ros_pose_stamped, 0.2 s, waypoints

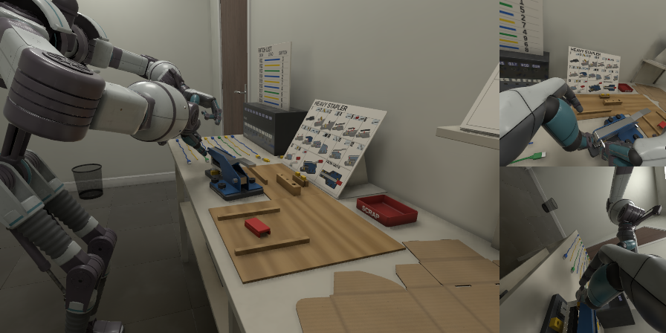R 517 -13 103, 47 39 -80, -31 91 26, 1, tips 22 43 153, 24 73 155, 9 54 83. L 545 83 191, 11 -69 -71, -99 -16 0, 34, tips 21 -20 153, 21 -95 154, 9 -55 93. Camera 534 -1143 385, 14 95 -30, 99 -14 0
right_pose: {position: {x: 0.5173, y: -0.0132, z: 0.1031}, orientation: {x: -0.116, y: 0.940, z: 0.172, w: 0.269}}
right_gripper: {position: 0.0005}
right_thumb: {thumb_x: 0.0216, thumb_y: 0.0425, thumb_z: 0.1526}
right_index: {index_x: 0.0241, index_y: 0.0725, index_z: 0.1547}
right_middle: {middle_x: 0.0088, middle_y: 0.0543, middle_z: 0.0829}
left_pose: {position: {x: 0.5453, y: 0.0827, z: 0.1911}, orientation: {x: 0.706, y: -0.598, z: 0.289, w: 0.246}}
left_gripper: {position: 0.0343}
left_thumb: {thumb_x: 0.0211, thumb_y: -0.0203, thumb_z: 0.1533}
left_index: {index_x: 0.0214, index_y: -0.0953, index_z: 0.1545}
left_middle: {middle_x: 0.0086, middle_y: -0.0546, middle_z: 0.0931}

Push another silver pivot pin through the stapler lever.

right_pose: {position: {x: 0.5181, y: -0.0131, z: 0.1031}, orientation: {x: -0.118, y: 0.941, z: 0.174, w: 0.266}}
right_gripper: {position: 0.0000}
right_thumb: {thumb_x: 0.0226, thumb_y: 0.0475, thumb_z: 0.1516}
right_index: {index_x: 0.0250, index_y: 0.0685, index_z: 0.1537}
right_middle: {middle_x: 0.0088, middle_y: 0.0544, middle_z: 0.0800}
left_pose: {position: {x: 0.5453, y: 0.0828, z: 0.1911}, orientation: {x: 0.706, y: -0.598, z: 0.290, w: 0.246}}
left_gripper: {position: 0.0345}
left_thumb: {thumb_x: 0.0212, thumb_y: -0.0200, thumb_z: 0.1533}
left_index: {index_x: 0.0208, index_y: -0.0958, index_z: 0.1544}
left_middle: {middle_x: 0.0086, middle_y: -0.0545, middle_z: 0.0931}
